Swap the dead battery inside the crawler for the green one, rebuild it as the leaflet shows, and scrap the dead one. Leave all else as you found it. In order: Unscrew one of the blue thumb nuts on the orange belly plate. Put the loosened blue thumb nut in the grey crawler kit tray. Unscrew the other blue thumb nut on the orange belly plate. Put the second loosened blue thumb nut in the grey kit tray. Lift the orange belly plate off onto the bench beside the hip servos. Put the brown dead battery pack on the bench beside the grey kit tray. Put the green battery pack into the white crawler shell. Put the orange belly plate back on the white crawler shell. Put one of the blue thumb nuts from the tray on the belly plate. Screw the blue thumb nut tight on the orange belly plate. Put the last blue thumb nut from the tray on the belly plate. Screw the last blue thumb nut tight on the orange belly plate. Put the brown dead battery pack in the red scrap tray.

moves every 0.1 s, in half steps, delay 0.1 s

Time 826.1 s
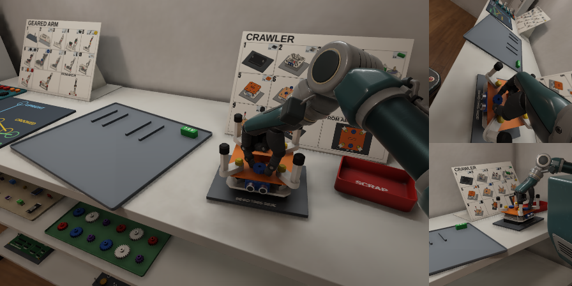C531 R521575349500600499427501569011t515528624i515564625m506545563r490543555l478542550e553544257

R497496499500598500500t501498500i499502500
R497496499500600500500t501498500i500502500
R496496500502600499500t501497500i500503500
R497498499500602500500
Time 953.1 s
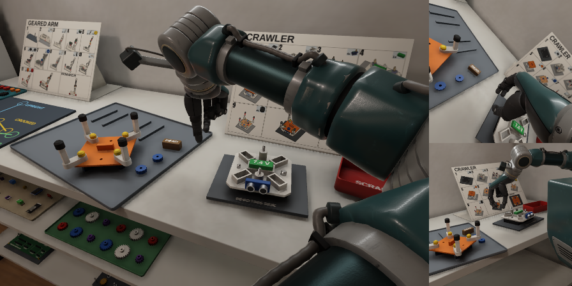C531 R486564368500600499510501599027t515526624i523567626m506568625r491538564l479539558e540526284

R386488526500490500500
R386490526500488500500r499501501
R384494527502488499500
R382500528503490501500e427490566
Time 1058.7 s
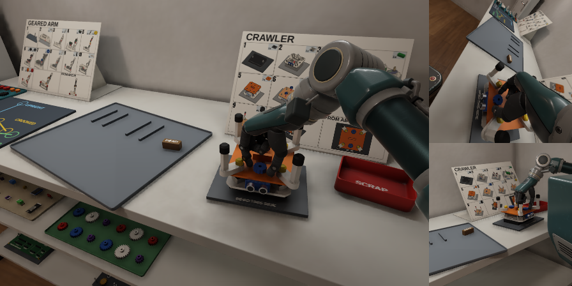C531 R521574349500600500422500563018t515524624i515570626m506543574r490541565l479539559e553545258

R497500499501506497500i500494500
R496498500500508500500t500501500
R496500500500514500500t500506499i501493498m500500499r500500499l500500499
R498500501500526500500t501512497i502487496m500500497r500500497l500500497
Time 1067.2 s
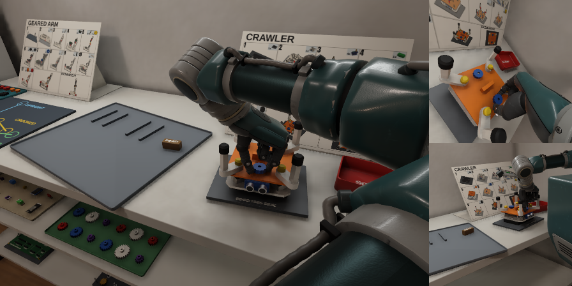C531 R521575348501600500599499512010t515529624i515564626m507544563r490543556l478542551e543520277

hold
R496500501498486501500t503512497i501488497e500484489
R496500501498468501500t501504499i500496499e506474472
R496498501499432503500t500499500i500501500
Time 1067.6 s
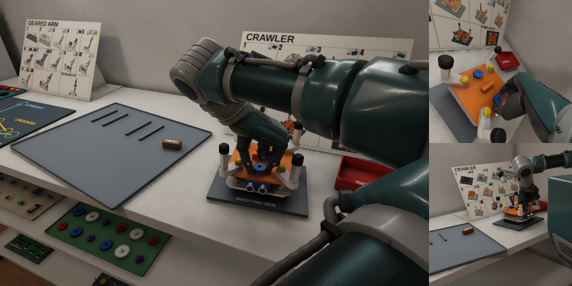C531 R521575348501600499598499518011t515529624i515564626m507544563r490543556l478542551e543517275

R497496503499398503500t499498500
R497496503500380500500t500498500i501501500
R496496501500380500500t500497500i501501500
R496498501500388500500t500496500i500505500m500500502r500499501l500499501
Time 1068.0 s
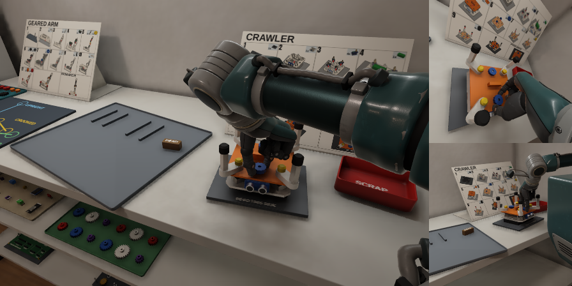C531 R521574348500600499571501570014t515526624i515566626m507544563r490543556l478542551e549520262

R499496503501396502500t500497500i500504499m500499506r500500503l500500503e518534437
R498498501501402502500t500499500i500502499m500498507r500498506l500499504
R498498501501404502500m499499507r500499504l501497504
R496500501501406502500m499500505r500497504l501498505
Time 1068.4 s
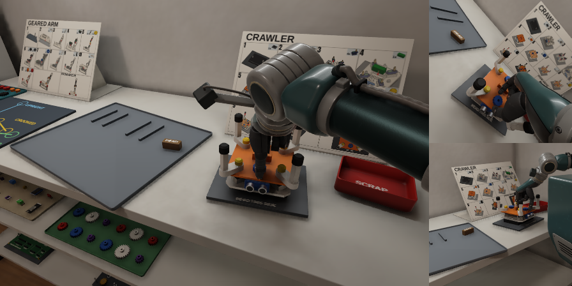C531 R521574349501600498504501600018t515523624i515570625m507543568r490542559l478541554e553527249

R499500503501404502500m500501504r500498503e504570526
R496504500500396500500r500499503e499590552
R497506497501406502500i499500500l500500502
R496502500501444502500r500501502
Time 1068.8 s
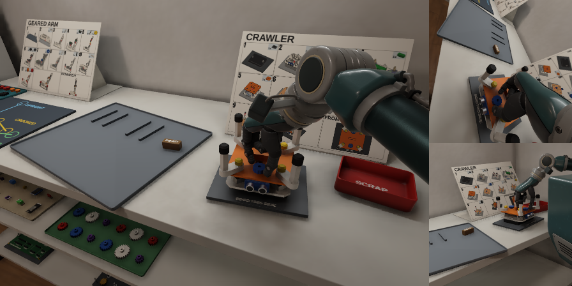C531 R521574349501600499440501580018t515524624i516570625m507543574r490539564l478539558e553540254

hold
hold
Rl501500500
hold
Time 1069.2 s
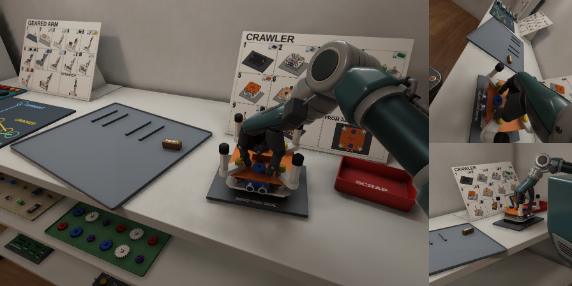C531 R520574349500600500422500562018t515524624i515570625m507544574r490540566l478539560e553544258

Rt500502500i500499500
R499500498t500505500i500496500
R499500498499502498500t500505500
R499500498499504498500t500500499i500496500
R498500501500506500500t500499500i500496500
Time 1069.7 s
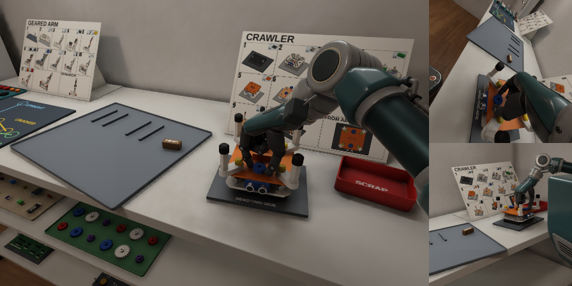C531 R521575349501600499423501563014t515527625i515567625m507544574r490540566l479539560e553544258

R498500501500512500500t500501500i500498500
R497500499500522500500t501507499i501496499m500500499l500500499
R497500499500548500500t501513497i502491497m500500497r500500497l500500497
R497500499500578500500t501516496i502486496
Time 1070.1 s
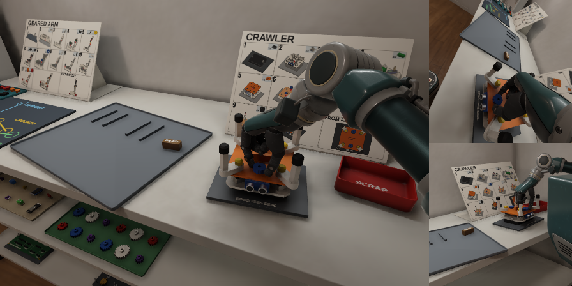C531 R521575349500600499431501572012t515527624i515565625m507544574r490540566l479539559e553543256

R497500499502594499500t502515496m500500497r500500497l501500497
R496500500502598499500t503515496m500500497r500500497l501501497
R496500500500598500500t504515496i502486496m500500497
R496502500500600500500m500500497r500500497l500500498
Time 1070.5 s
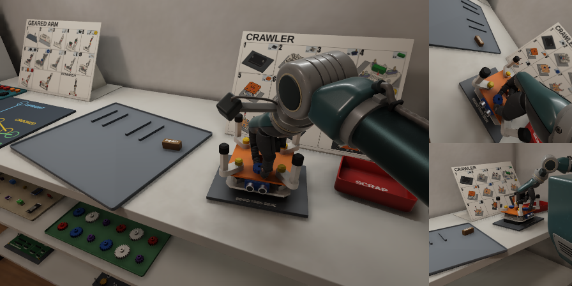C531 R521575348500600499489501599010t513529624i515564625m507544570r490540562l479540555e554539249

R496502500499604498500i502487496m500500497r500501497l500500498
R496502500499612498500
R497502499499620498500t505515496m500500497r500501497l500501498
R497502497499624498500e469478601
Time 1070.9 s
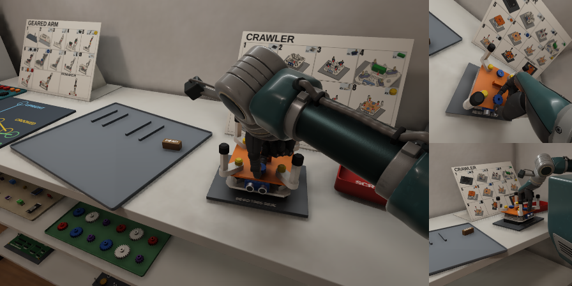C531 R521575348500600500560500580010t513529624i516564625m507544566r490541558l479540553e552534257

R495502498499626498500e454442602
R497500497499606498500t505515496m500501498r500501499l500501499e449422583
R497500497499560496500
R497500499497520499500
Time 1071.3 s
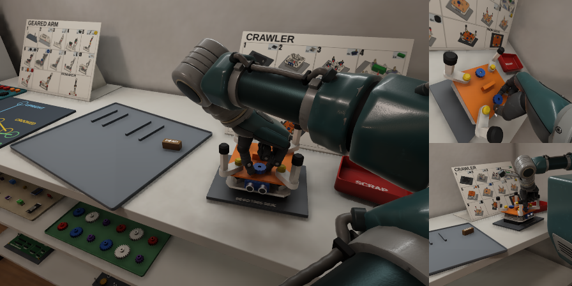C531 R521575348500600501599500515010t514529624i516564625m507544564r490542557l478541552e545524275

Rt505515496r499501499
hold
R497500499
R497500499500494500500t503508498i501493498e500490494
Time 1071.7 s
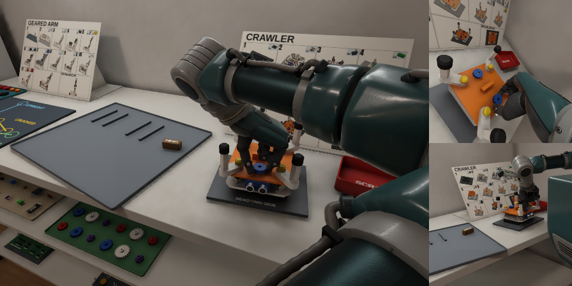C531 R521575348500600500599500512011t515529624i516564625m507545563r490543556l478542551e543522277

R496500500500482500500t500501500i500499500e500476485
R496498501500456500500t499499500i500501500r501500500e509476464
R497498503498418501500t499498500i500501500
R497496503500388500500t499498500i500501500
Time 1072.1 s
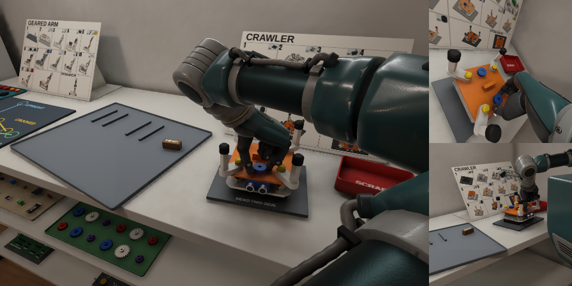C531 R521575348500600499594500533013t515528624i515566625m507545563r490542556l478542551e544518273

R498496501500378500500t499497500i500502500
R498496501500382500500t500498500
R497496503502392499500
R497498503503398501500t500499500m500499505r499499502l500500502
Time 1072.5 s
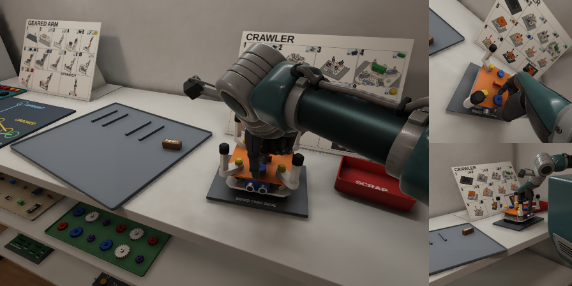C531 R521574348501600498540501592017t514525624i515568625m507545563r491542556l478542551e551524255

R499498503501404502500i500501500m500499506r500498506l500499503
R499498503501406502500m499500506r500498506l501497504
R496498501501406502500i500501500m499500506r500499503l501498505
R496502501500400500500m500500505r500500502l500500503e501580536
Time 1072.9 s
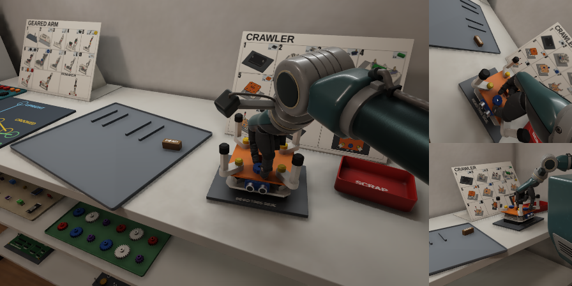C531 R521574349501600499473501596017t514524624i515569625m506544569r490540561l479540555e553531249

R497504499500394500500t501499500m500499504r500500502l500500503
R497506499501420502500m500500502
R497500499501462502500r500500502
Rr500500502l500500501
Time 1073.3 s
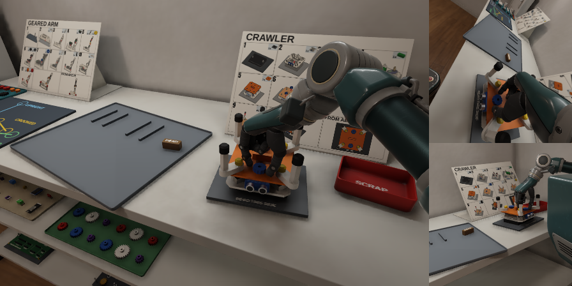C531 R521575349500600500422500563018t515524624i515570625m506543574r490540564l478539558e553543258

hold
Rr500500502
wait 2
Rt500504500i500496500
R496500501499502498500t500505500i500495500
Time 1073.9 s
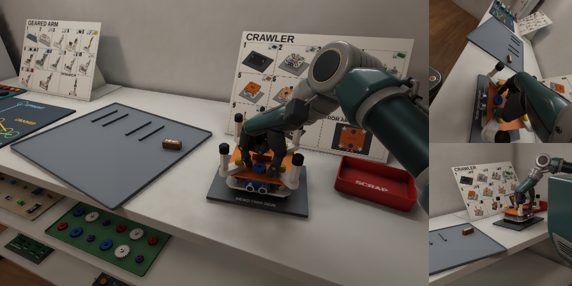C531 R521575349500600500422500563018t515523624i515570625m506543574r490540566l478539559e553544258

R496500501499504498500
R497500499500508500500t500499500i500495500
R497500499500514500500t500504499i500497499r500500499
R497500499500526500500t501510497i501492497m500500498r500500497l501500498
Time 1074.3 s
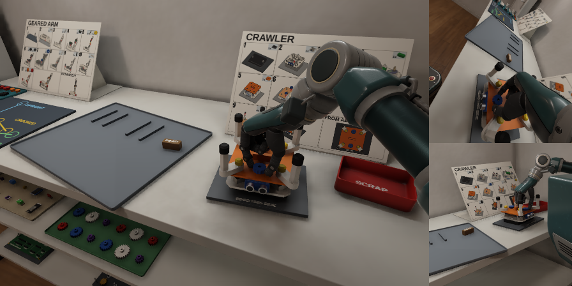C531 R521575349500600500424501565014t515526625i516565626m506543574r490540566l478539559e553543257

R498500501499554498500t501516496i502487496m500500497
R498500501502582499500i502487496m500500497r500500497l501501497
R497500499502596499500t502515496m500500497r500500497
R497500499502600499500m500500497l500500498
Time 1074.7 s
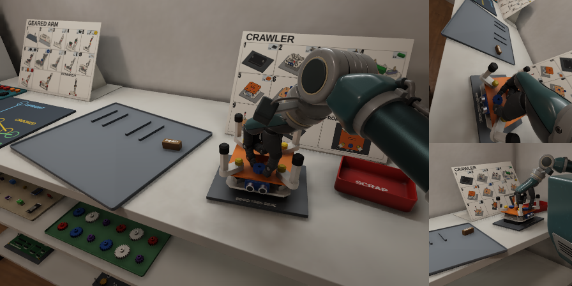C531 R521575349501600499452501587011t514528624i516563625m506544571r491540563l479540557e554541252

R496500500500600500500m500500497r500500497l500500498e499484503
R496500500500604500500m500500497l500500498
R497500499500608500500t504514496m500500497r500500497l500501498
R497500499500614500500
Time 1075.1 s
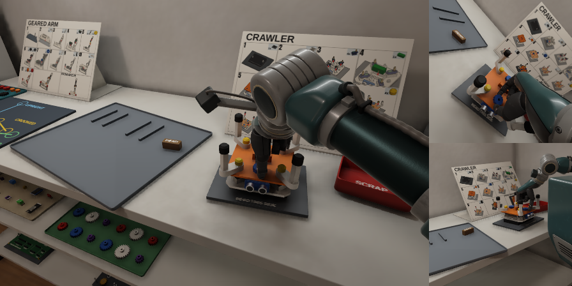C531 R521575348500600499520501598010t513528624i516563625m506544568r491540560l479540554e553537251

R497500497500622500500m500500497r499501498l500501498
R495502498499626498500e462456605
R494502496497626499500e447416601
R496500495497592499500t504514496m500501498r500501499l500501499e454418568
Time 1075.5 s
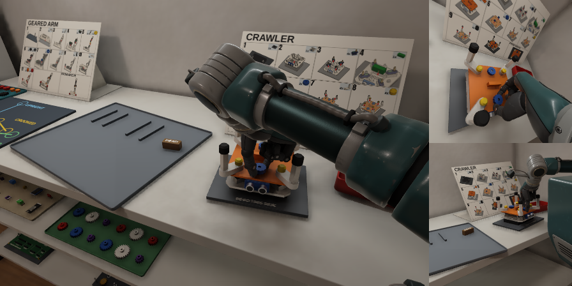C531 R521575348499600501586500551010t514528624i516563625m506544564r490541558l478541552e549531268

R497500497497544499500
R497500497497512499500
Rt504514496i501487496r500501499
hold
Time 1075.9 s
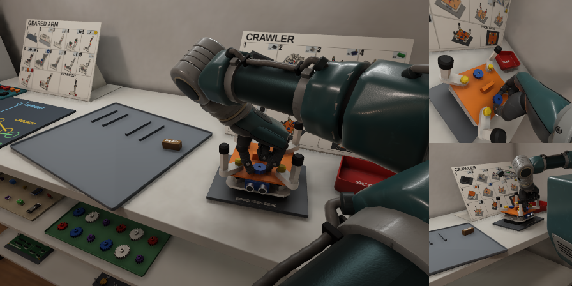C531 R521575348500600500599500512011t515529624i516564625m506545562r490542557l478542551e543521277

R497500499
hold
Rt502512497i502488497r500501500
R497500499500490500500t501506499i501495499e501488491
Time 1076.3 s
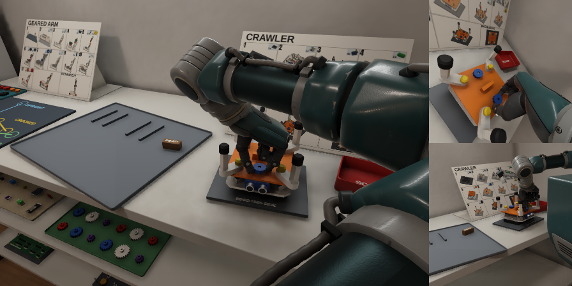C531 R521575348501600500599499512011t516529624i515564625m506545562r490542556l478542551e543521277

R496498501500478500500t499500500i500501500r500499500e503476480
R497498503500444500500t500499500r500499500e516480453
R497496503500406500500t499498500i500501500e535512421
R498496501500384500500t499498500i500501500
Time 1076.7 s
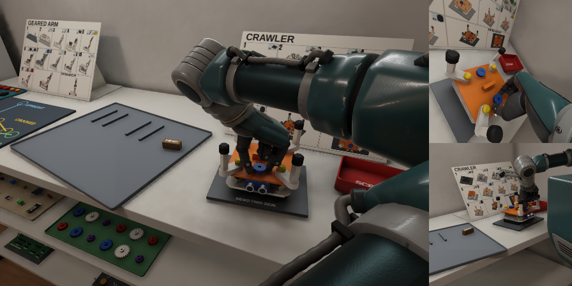C531 R521575348500600499592500539013t517527624i515566625m506545562r490542556l478542551e546518268

R498496501500378500500
R497496503500384500500t500499500
R497496503501394502500
R497498503501400502500t500499500i500501500m500499503r500499502l500499501e513530452
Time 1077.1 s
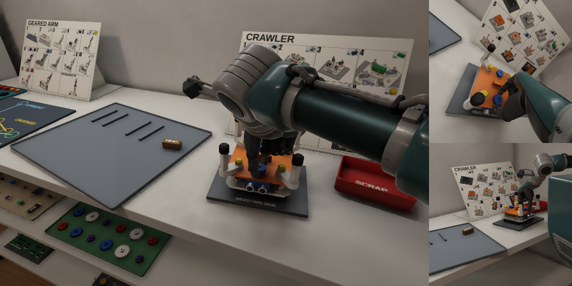C531 R521574348501600498543501590015t516526624i515567625m506545562r490542556l478542551e551524254

R499498503503404501500i500502500m500499507r500497503l501498505
R499496503503406501500t499499500m500499509r500499506l500499503
R498498501501404502500t499499500l501497504e505560517
R496502501500398500500m500500505r500500503l501498503e501588545
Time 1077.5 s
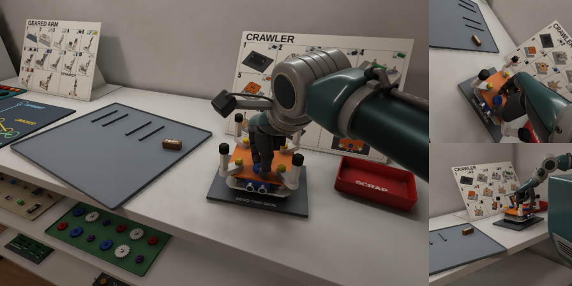C531 R521574349501600499476501597016t516525624i515569625m507543569r490540560l478540555e553530248

R496506500500400500500m500500502r500500502
R496504500501432502500m500500502r500500502l500500502
Rr500500502
Ri500501500r500500502l500500501
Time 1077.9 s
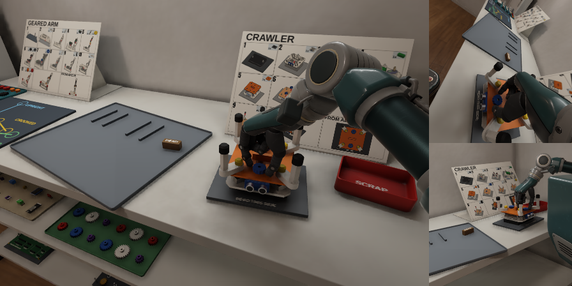C531 R521575349500600500424500565017t515524624i515569625m507543573r490540564l479538558e553543257

Rl500500501
hold
hold
Rt500504500i500496500m500500501
R500500500499502498500
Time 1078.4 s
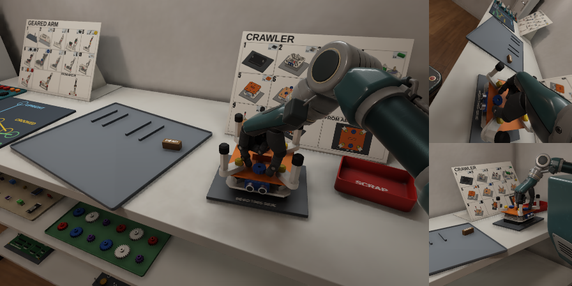C531 R521575349500600500422500563018t515524624i515570625m507543574r490540565l479539559e553543258

R500500500499504498500i500496500
R497500499500508500500t500498500i500495500
R496500500500514500500
R497500499500526500500t500503499i500498499
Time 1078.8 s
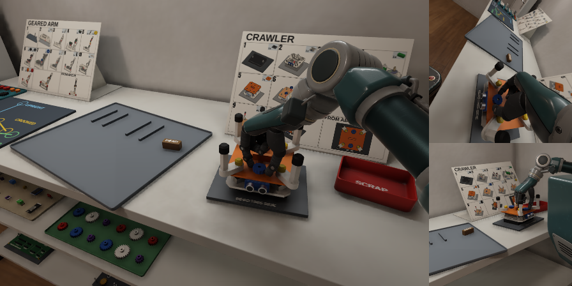C531 R521575349501600500424501565013t515526624i515566625m507543574r490540565l479539559e553543257

R498500501500554500500t501511498i501493498m500500498r500501498l500501499
R500500500500582500500t501516496i502488496m500500497r500500497l501500497
R497500499500596500500t502516496i502487496l501501497
R496500500502596499500t502510498i501491498m500500497r500500497
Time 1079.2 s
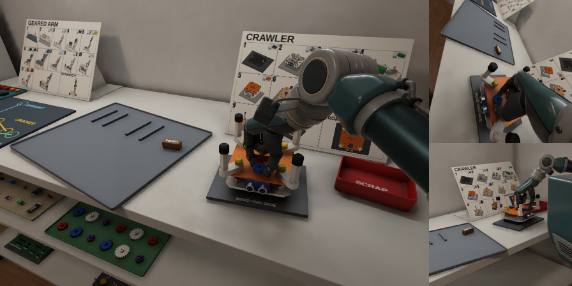C531 R521575349500600499452501588011t514528624i516564625m507543573r490541564l479539558e554541251

R496500500502596499500t503511498i501489497m500500497r500500497l501501498e499486503
R496500500500602500500t503514497i501488496m500500497l500500498
R496502500500608500500t504514496i502487495m500500497r500500497l500500498
R496502500500614500500i502487496m500500497l500500498e483472571
